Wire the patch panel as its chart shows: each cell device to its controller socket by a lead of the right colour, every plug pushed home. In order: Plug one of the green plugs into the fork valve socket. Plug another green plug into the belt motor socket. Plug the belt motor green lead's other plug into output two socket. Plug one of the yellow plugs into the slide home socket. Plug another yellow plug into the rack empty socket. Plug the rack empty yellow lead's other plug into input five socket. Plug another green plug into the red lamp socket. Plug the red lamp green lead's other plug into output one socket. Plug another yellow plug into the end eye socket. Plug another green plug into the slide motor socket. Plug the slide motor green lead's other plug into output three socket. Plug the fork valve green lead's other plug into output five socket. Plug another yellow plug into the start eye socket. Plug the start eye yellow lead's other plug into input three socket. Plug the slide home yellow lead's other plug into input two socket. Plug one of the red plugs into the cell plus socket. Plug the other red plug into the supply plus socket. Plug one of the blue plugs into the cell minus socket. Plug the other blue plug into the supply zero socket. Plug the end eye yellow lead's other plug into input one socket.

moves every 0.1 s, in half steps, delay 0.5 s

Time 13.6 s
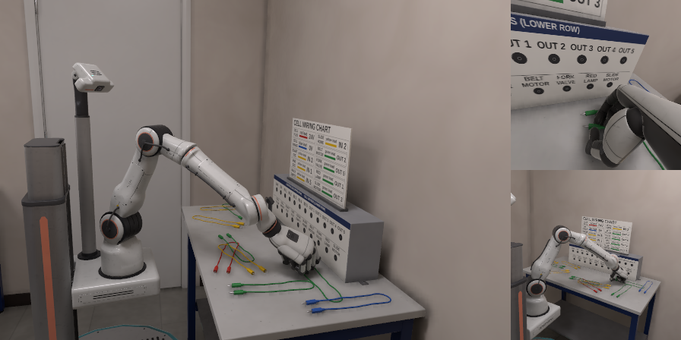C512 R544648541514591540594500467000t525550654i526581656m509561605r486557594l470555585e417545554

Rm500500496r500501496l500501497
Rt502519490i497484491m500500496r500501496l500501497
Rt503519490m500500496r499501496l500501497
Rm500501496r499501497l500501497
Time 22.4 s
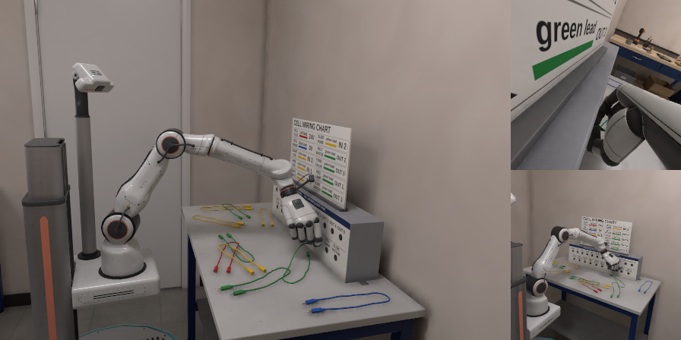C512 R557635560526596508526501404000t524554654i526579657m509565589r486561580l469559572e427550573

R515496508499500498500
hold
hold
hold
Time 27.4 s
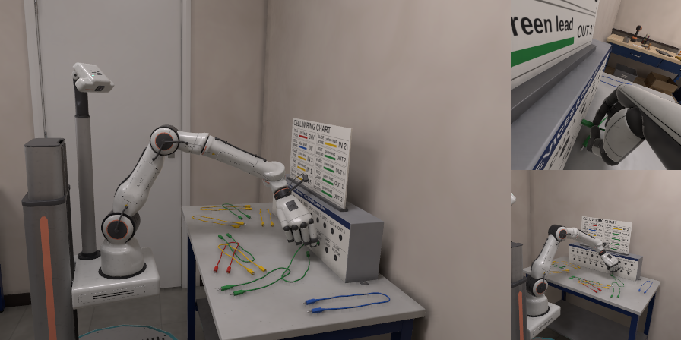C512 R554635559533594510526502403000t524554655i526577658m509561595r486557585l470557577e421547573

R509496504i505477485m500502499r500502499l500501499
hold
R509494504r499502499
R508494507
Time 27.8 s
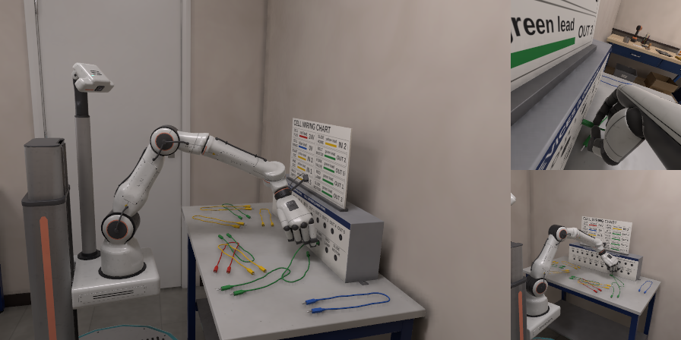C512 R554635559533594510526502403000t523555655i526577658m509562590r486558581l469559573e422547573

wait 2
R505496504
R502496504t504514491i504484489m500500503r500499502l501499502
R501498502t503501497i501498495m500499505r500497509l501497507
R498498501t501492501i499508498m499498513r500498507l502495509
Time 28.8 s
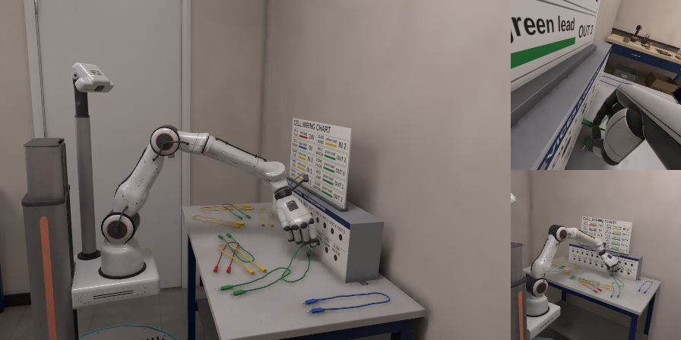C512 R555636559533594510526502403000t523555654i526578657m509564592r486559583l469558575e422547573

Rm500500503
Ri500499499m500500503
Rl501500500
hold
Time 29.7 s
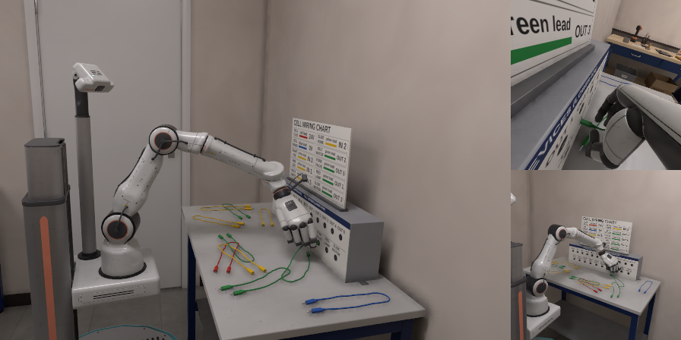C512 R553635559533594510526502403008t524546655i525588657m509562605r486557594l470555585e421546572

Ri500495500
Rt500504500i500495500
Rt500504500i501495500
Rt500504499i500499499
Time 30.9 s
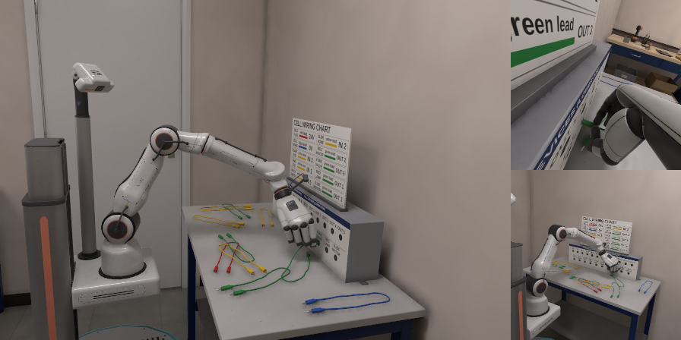C512 R554635559533594510526502403000t524555655i526578657m509562603r486557592l470556583e421547573

R509494504
Rm500500496r500501496l500501497
R510494506m500500496l500501497
R509494509
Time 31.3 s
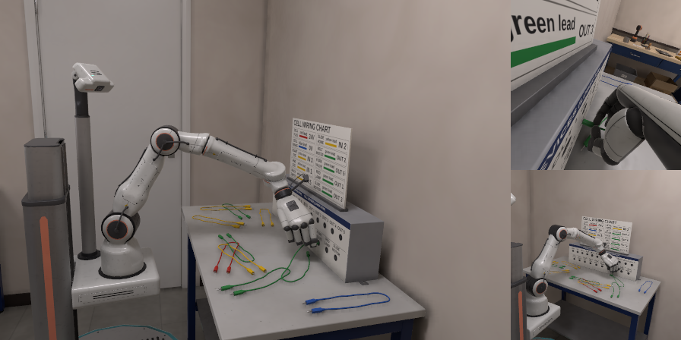C512 R555636559532594510525502403000t524555655i526578658m509562597r486557586l470557578e422547573

R508492507m500502498r499502498
R509490504
hold
R510494502
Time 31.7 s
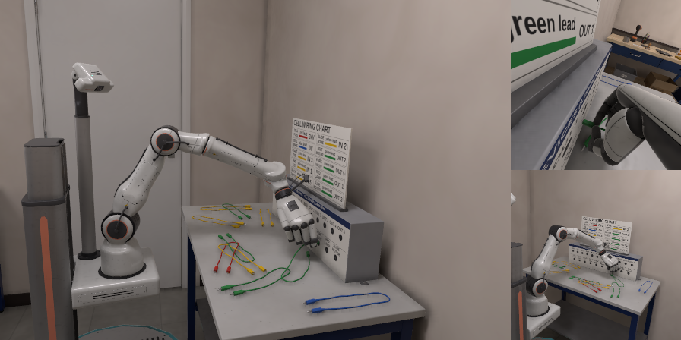C512 R555636559533594510525502403000t523555655i526578658m509562591r486558582l469559574e422547573

R511496503
R510496506
R508496507
R508494507
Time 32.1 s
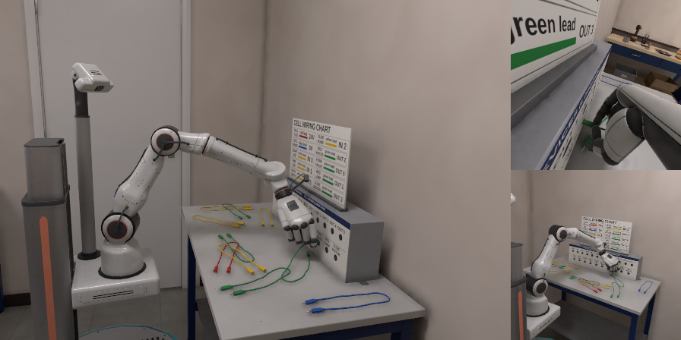C512 R555635559533594510525502403000t523556655i526578658m509564589r486560580l469559573e422547573

hold
R508494507
hold
hold
R506496506t504519489i504480487m500500501r500501500
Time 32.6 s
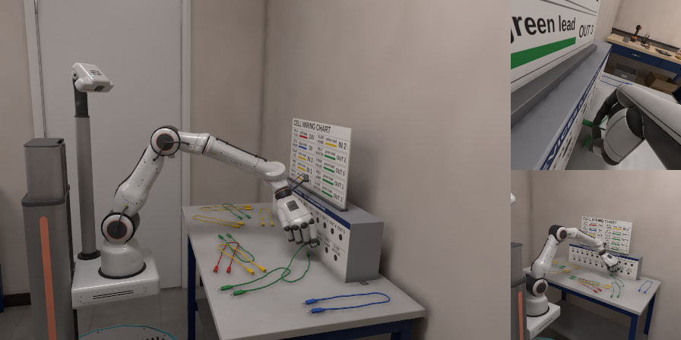C512 R555636559533594510525502403000t523556655i526578658m509564589r486560580l469559573e422547573

R504496503t503508495i502491493m500501505r500498503l500500504
R501498502t502495500i500504498m500496510r500498509l502496507
R500498500t501491501i499509499m499497513r500498512l501498506
R497494499t501489501i499509500m499499510r500499508l500499503
R492494498t500494500r500499504l500500502
R489496497m500501502r500500502l500500502
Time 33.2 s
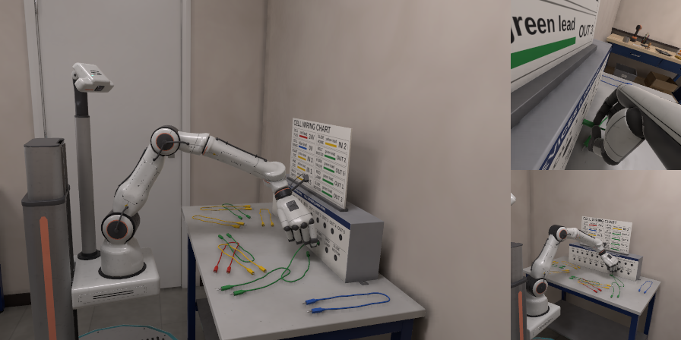C512 R555636559533594510525502403000t523556655i526578658m509564590r486560580l469559573e422547573

R491498496t500501500i500499500l501500502
Ri500499500l501500502
Rl501500502
Rl500500502
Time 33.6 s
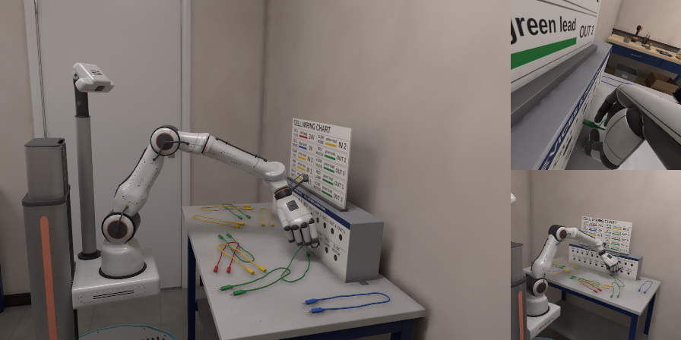C512 R554635559533594510526502403008t524546655i525587656m509562604r486557592l469556580e421547573

Rl500499502
Rt500502500i500497500
R501498502t500505500i500495500
R504498503i500495500
R503498501t500504500i501495500
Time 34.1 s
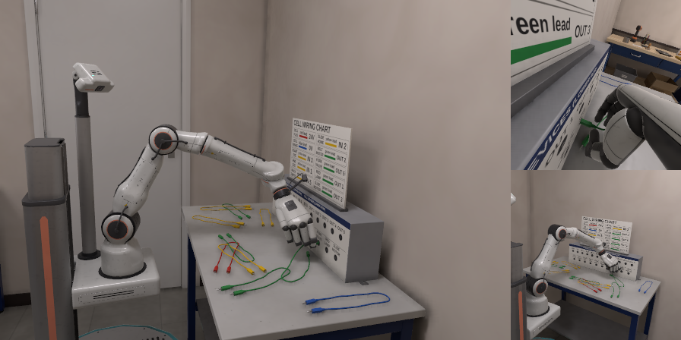C512 R553635559533594510526502403007t524546655i525587657m509562605r486557594l469556584e421546572

Rt500503500i501495500
Rt500503500i501495500
Rt500503500i500495500
Rt500504500i500499500
Rt500504500i500500499
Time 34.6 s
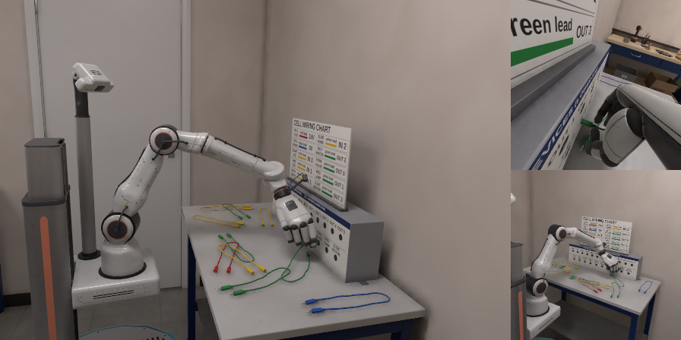C512 R554635559533594510526502403000t524551655i525583657m509562605r486557594l469555585e421547573

Rt501506496i502491495m500500499r500500498l501501498
Rt502513491i503483490m500500495r500500496l501501496
R500496500t503520487i504477486r500500496
R504496503m500500495r500500496l501501496
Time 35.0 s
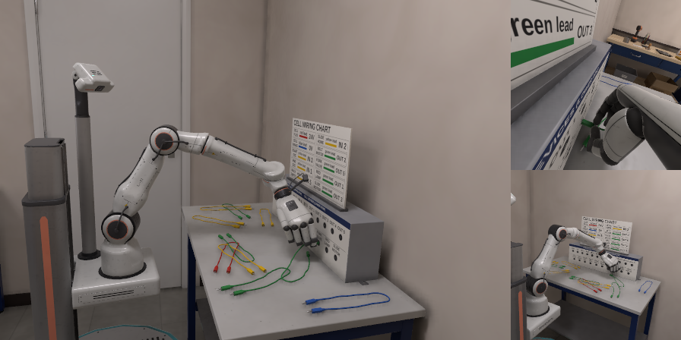C512 R554635559533594510526502403000t524554655i526578658m509562605r486557594l469555585e421547573

R504496503t503521488m500500496r500500496l501501497
R506494503m500500496r500501496l501501497
R509494504m500500496r500501496l500501497
R509494504t504521488m500500496r500501496l500501497
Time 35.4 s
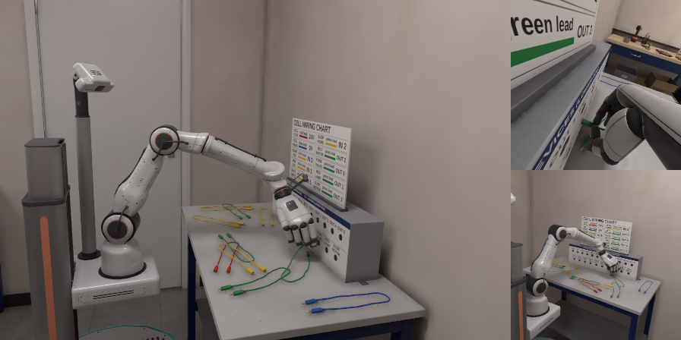C512 R554635559533594510526502403000t524555655i526578657m509562602r486557591l470556582e422547573

R510494506m500500496r500501496l500501497
R512494505i504478486m500500496r500501496l500501497
R511494508
Rm500501497r499502498l500501498
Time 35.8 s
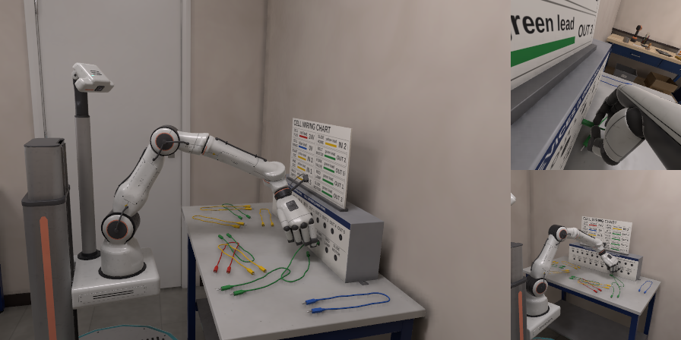C512 R554636559532594510525502403000t523555655i526578658m509562596r486558586l470557577e422547573

R511492508
R510490506
R511492503
hold
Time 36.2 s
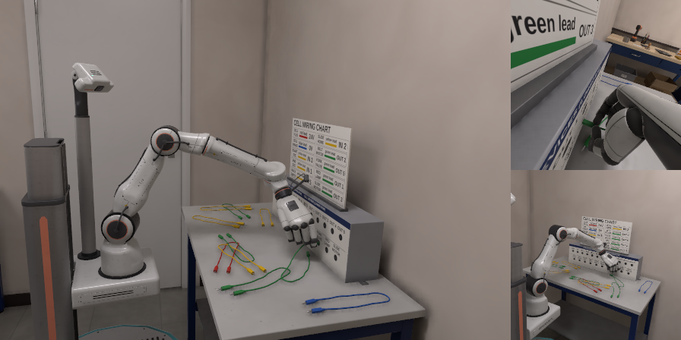C512 R555636559533594510525502403000t523555655i526578658m509562591r486559581l469559573e422547573

R511496503
R510496506
R511496508
R511494508
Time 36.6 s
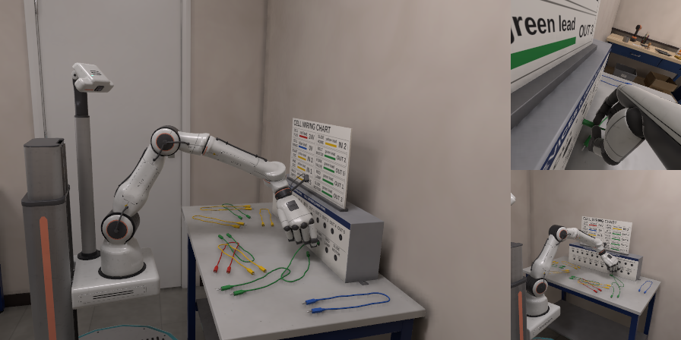C512 R555636559533594510525502403000t523556655i526578658m509563589r486560580l469560572e422547573

hold
hold
R507494505t505518489i504480487m500500501l501499501
R504496503t503508495i502491493m500499507r500499502l502497503
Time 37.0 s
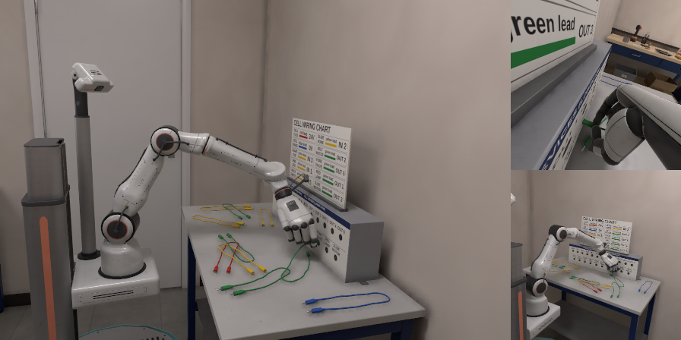C512 R555636559533594510525502403000t522556655i526578658m509563589r486560580l469560572e422547573

R501498502t502495499i500504497m500499508r500497509l501497509
R498498501500498500500t502491500i499509499m500499513r500497512l501498507
R497494499t501489501i498509500l500499504
R494494497t500494501i499506501m500500507r500500505l500500502
R492496498t500499500i500501500l500500502
R492498498l500500502
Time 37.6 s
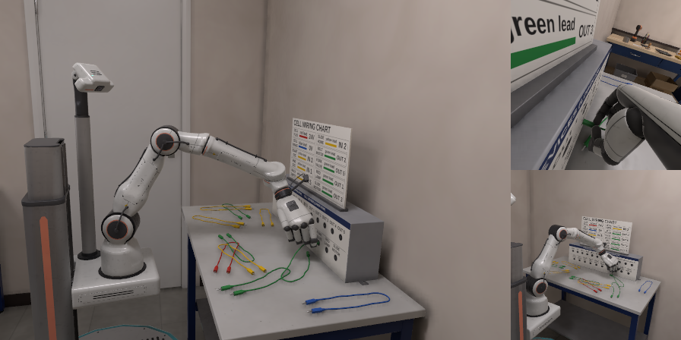C512 R555636559533594510525502403000t523555654i526578657m509562593r486559582l470557574e422547573

Rl500500503
R495498498l501500502
hold
hold
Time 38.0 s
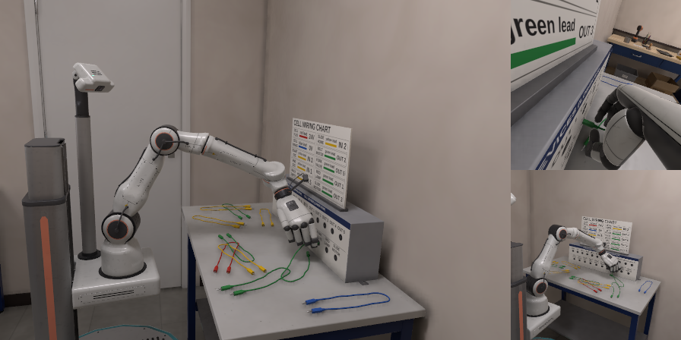C512 R554635559533594511526502404008t524546655i525588657m509562605r486557593l469556581e421546572

R499484498
R497468499
R492446498
R485430497
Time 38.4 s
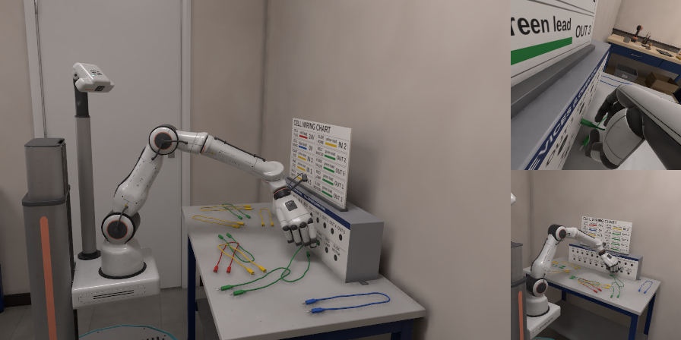C512 R553635559533594511526502403007t524547654i525588656m509562605r486557594l470556584e420546572

R466420491
R446420484
R438418481
R441418484
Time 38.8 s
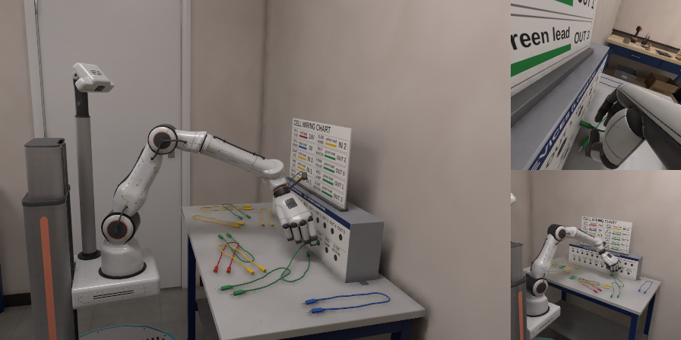C512 R553631559533594511526502403007t524547654i525588656m509562605r486557594l470556584e418545572

R448426487
R455438488
R468458490
R480474493
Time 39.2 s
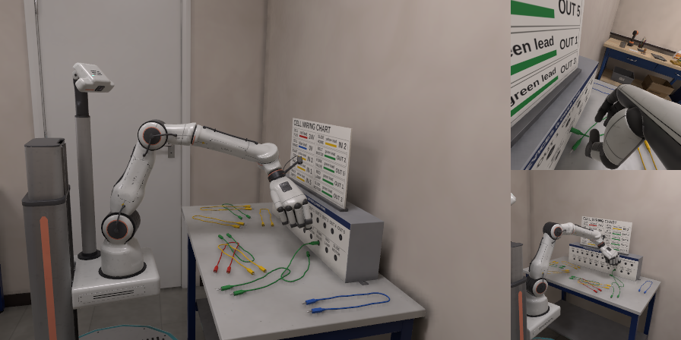C512 R546616557533594510526502403007t524547654i525587656m509562605r486557594l470556584e409541571

R489488497
R495492498
hold
hold
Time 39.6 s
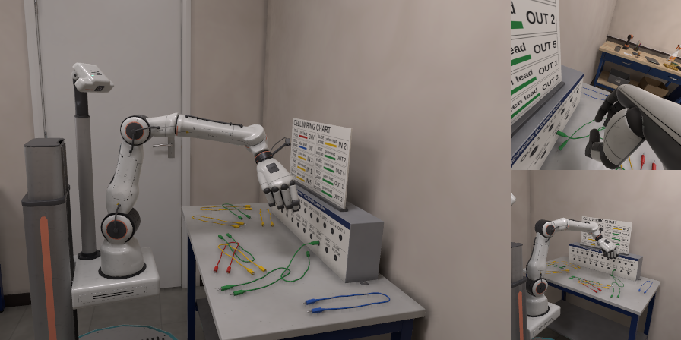C512 R534598553534594511526502403007t524547654i525587656m509562605r486557594l470556584e395538569

hold
R497498499
B500499500
B500492500
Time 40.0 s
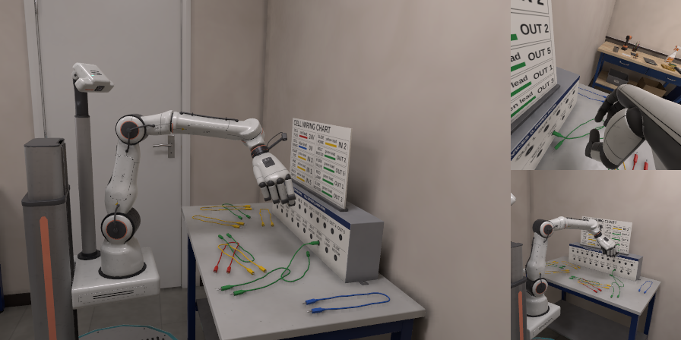C512 R532596552533594511526502404007t524547654i525587656m509562605r486557594l470556584e394538569

B499479500
B498464500
B497453500
B497446500
B497443499
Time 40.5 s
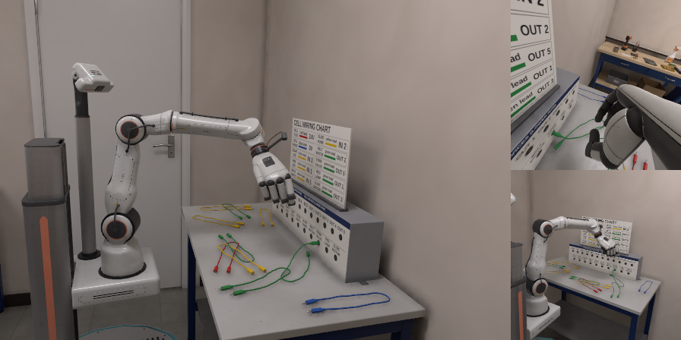C512 R531596552533594511526502404007t524547654i525587656m509562605r486557594l470556584e394538569

B497444499
B497450500
B497461500
B498473500
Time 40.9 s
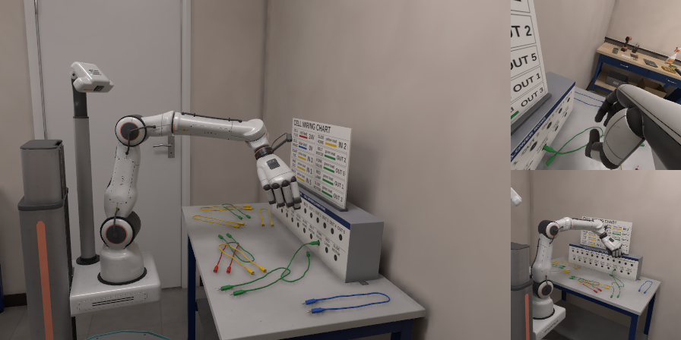C512 R537596536533594510526501403007t524547654i525587656m509562605r486557594l470556584e401538550

B499487500
hold
hold
hold
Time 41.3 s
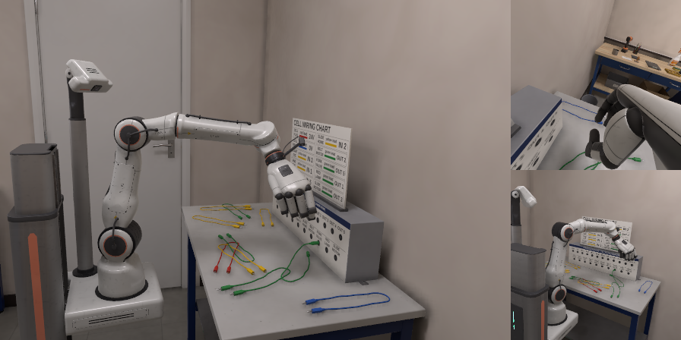C512 R545596513533594511526502404007t524547654i525587656m509562605r486557594l470556584e407538529

hold
R492502498500494500500t500498500i500501500
R485508497500488500500
R476514493501478497500
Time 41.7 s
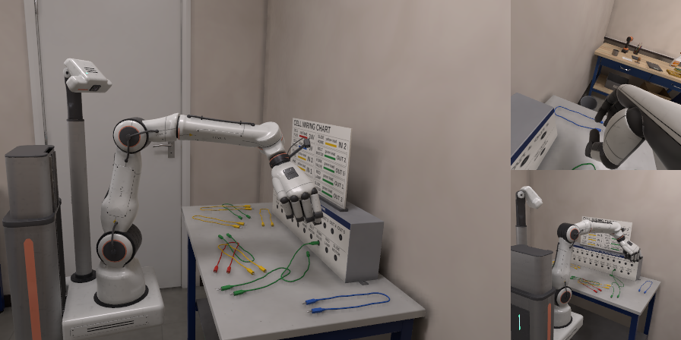C512 R546596509533594511526502404007t524547654i525587656m509562605r486557594l470556584e408538526

R470520491502468499500
R469518489502464499500
R470518491501464497500
R472518490501466497500
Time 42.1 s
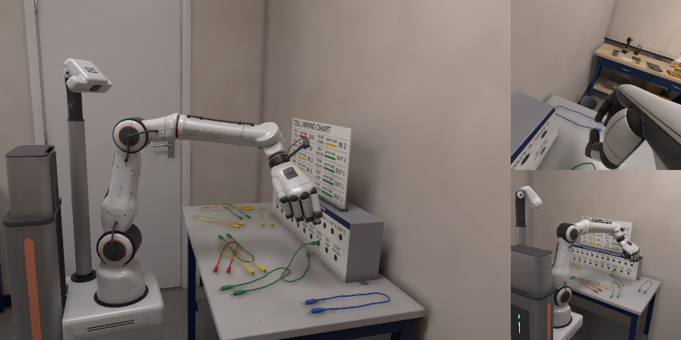C512 R545596508532594511529502404008t524546654i525588657m509562605r486557594l470556584e406537525

R476514493500470500500
R480512493500472500500
R483510493502476499500
R484508495502478499500
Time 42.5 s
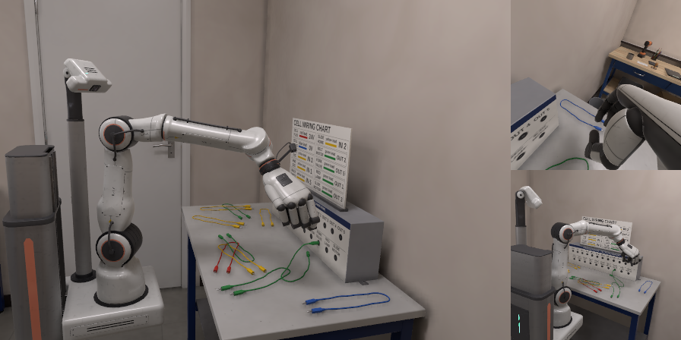C512 R539601507529594520551502414009t524545654i525588657m509562605r486557594l470556584e395537525

R486510496502478499500
R488508495501480497500
R487508493501480497500
R486506496502480499500
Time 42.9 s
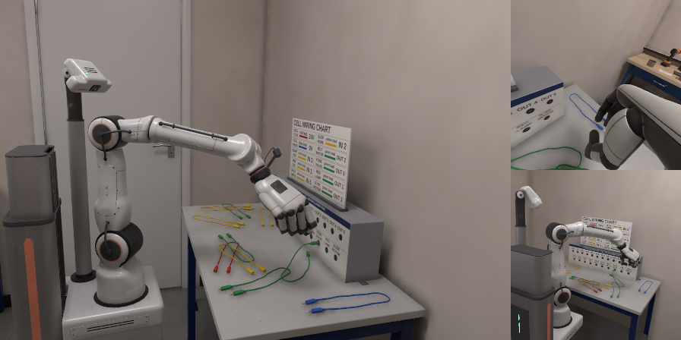C512 R534604506525594525568502427009t524545654i525588657m509562605r486557594l470556584e391537525

R486508496502480499500
R486508496500480500500
R488508495500478500500
R489510497503478501500
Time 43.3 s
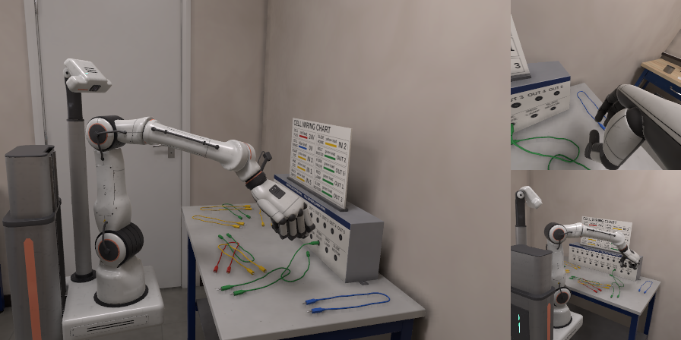C512 R531606505521593530581501441009t524545654i525588657m509562605r486557594l470556584e388537526

R486510496503478501500
R486510496502476499500
R486510496502474499500
R486510496503474501500
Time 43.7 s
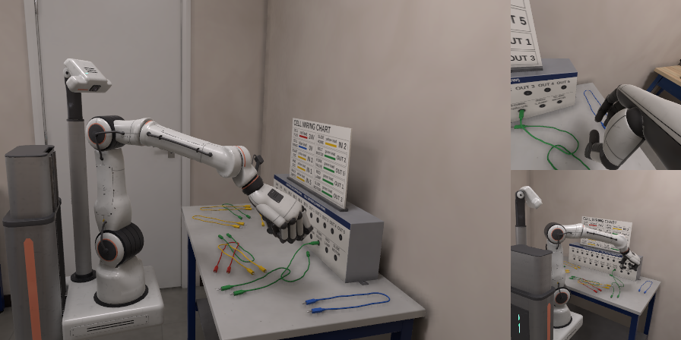C512 R528608504516593533589501455009t524545654i525588657m509562605r486557594l470556584e389537527

R484510495503472501500
R484512495500470500500
R484512495502468499500
R484512495503466501500
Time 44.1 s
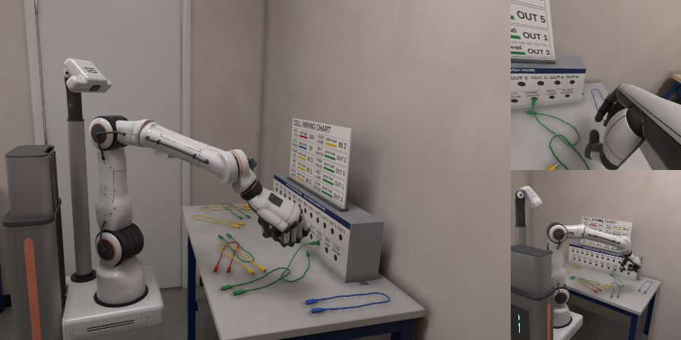C512 R525611504510593536596501472009t524545654i525588657m509562605r486557594l470556584e393537526

R483514493503464501500
R482516496503462501500
R480516497503462501500
R479516495501462502500
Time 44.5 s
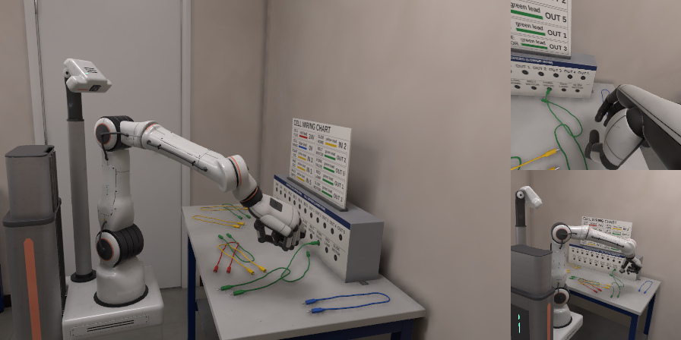C512 R522613503503593537600501491010t524545654i525588657m509562605r486557594l470556584e396537524

R481514494502462504500
R482514496504462503500
R480516497504462503500
R478516498502462504500
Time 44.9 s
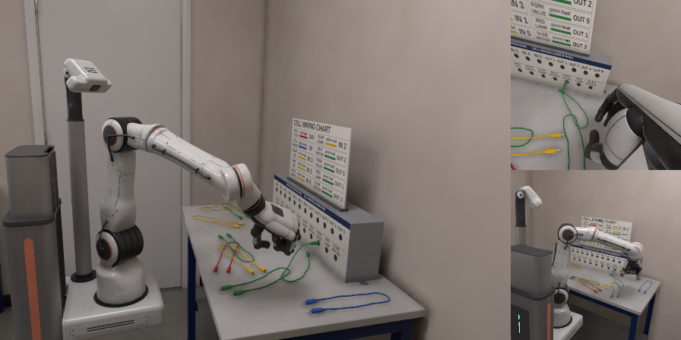C512 R518616502493592538598500518010t524545654i525588657m509562605r486557594l470556584e404537519

R478516496501462502500
R478518496501462502500
R478516498502462504500
R478518498500462504500
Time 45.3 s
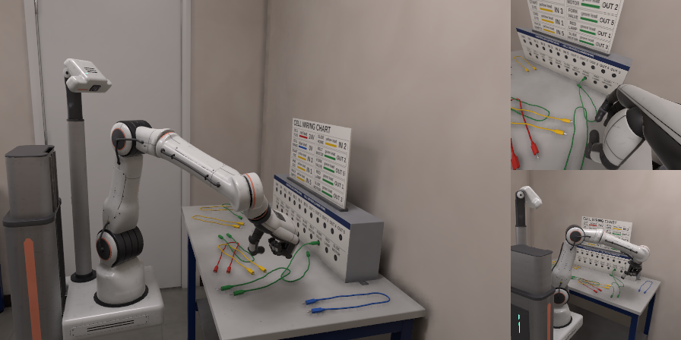C512 R512620501481592534587500549010t524545654i525588657m509562605r486557594l470556584e414540512

R476518497500462504500
R474518498500462504500
R474518498500462504500
R473522496500460504500
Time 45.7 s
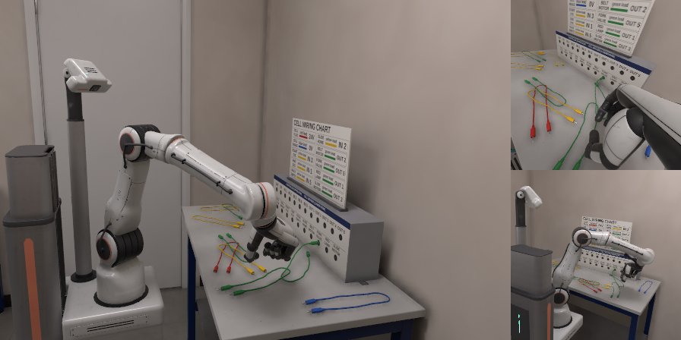C512 R508623500473592529572499569010t524545654i525588657m509562605r486557594l470556584e420542509

R471524497500462504500
R470524500500464504500
R470524500500468504500
R478522501500480504500
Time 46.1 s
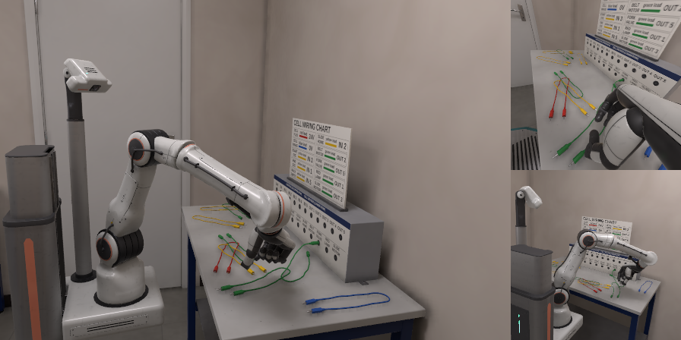C512 R502627498465592519547500588010t524545654i525588657m509562605r486557594l470556584e428545505

R482518501499490503500
R488510499
R491506500498498501500
hold
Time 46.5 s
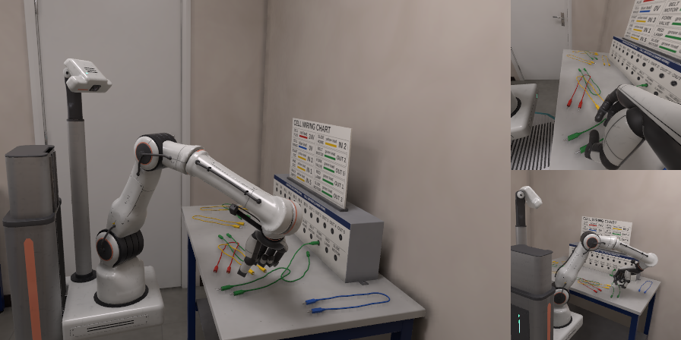C512 R495633497460591509520500598010t524545654i525588657m509562605r486557594l470556584e432547505

hold
hold
R489506501
R479516502
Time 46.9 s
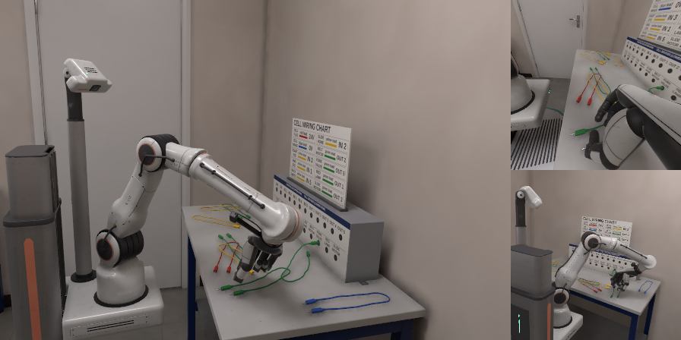C512 R492636497458591506513500599010t524545654i525588657m509562605r486557594l470556584e433547505

R466526505
R462534505
R468536504
R483532502
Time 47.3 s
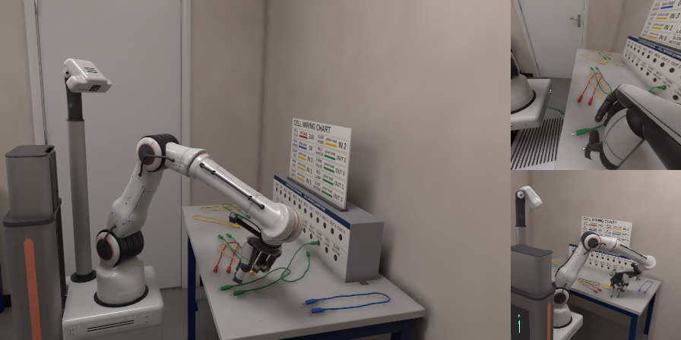C512 R492636497458591505513500599010t524545654i525588657m509562605r486557594l470556584e432547505

R492524502
R496516502
R498508501
R498500501502500499500
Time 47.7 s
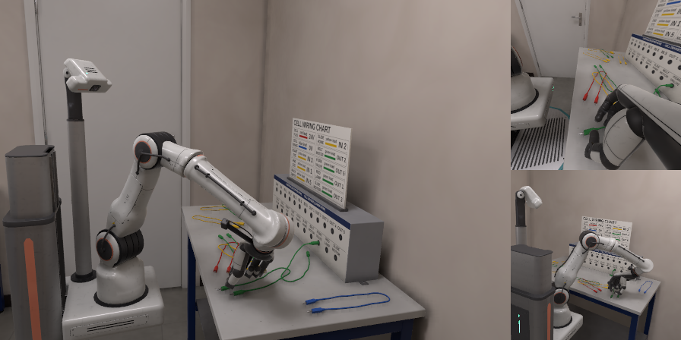C512 R485643498458591505513501599010t524545654i525588657m509562605r486557594l470556584e429546506

hold
hold
Rt500503500i500498500
Rt500505500i500495500
